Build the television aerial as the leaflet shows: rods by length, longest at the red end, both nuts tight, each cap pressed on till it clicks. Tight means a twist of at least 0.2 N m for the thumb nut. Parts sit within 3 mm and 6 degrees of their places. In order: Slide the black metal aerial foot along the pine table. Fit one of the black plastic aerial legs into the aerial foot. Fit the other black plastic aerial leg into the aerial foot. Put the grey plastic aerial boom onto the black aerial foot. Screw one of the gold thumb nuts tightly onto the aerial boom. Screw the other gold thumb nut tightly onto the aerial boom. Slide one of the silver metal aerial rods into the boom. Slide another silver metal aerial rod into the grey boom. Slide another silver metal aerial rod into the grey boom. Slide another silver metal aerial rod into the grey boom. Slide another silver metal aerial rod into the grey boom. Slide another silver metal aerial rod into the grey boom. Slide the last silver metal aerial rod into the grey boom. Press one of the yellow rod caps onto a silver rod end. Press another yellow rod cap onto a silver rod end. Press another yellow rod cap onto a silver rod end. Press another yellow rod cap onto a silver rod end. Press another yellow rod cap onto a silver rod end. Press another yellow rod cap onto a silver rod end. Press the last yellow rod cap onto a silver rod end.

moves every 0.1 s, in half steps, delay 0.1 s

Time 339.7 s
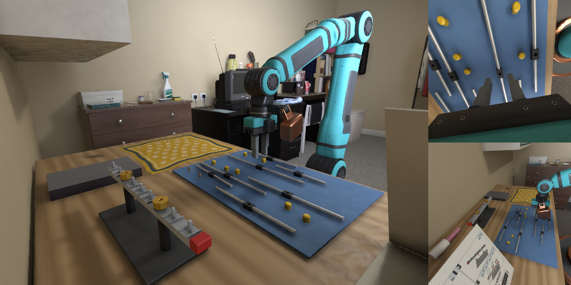C515 R534563428500600500578500562034

hold
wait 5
R501500502
hold
hold
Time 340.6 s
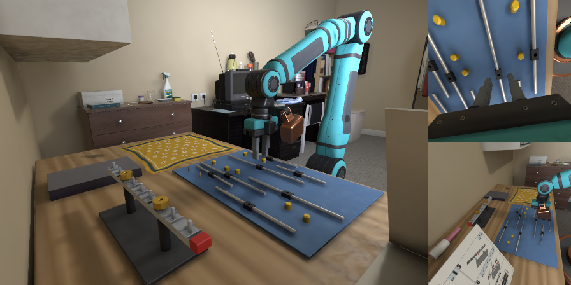C515 R534564428500600500579500562034

R500506500
R501514498
R500532494
R502544491
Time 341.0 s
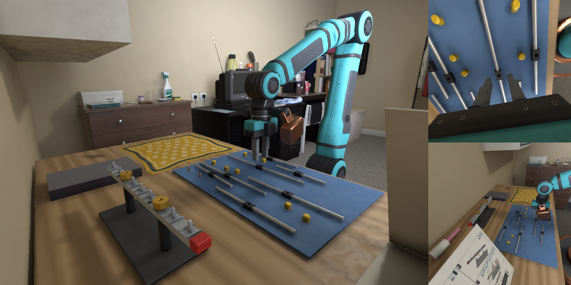C515 R534565428500600500579500562034

R500546492
R501538496
R499524498
hold
